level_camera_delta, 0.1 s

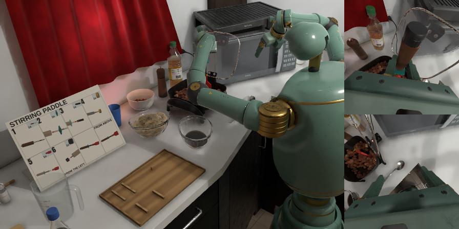R 406 607 1545, -21 87 45, 91 1 41, 98. L 112 611 1617, 3 56 83, 100 0 -4, 26. Base. Camera 1801, -4 51 86, 100 8 0

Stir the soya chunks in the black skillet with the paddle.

R500500500500500500500 L510499491500518500474 B500500500
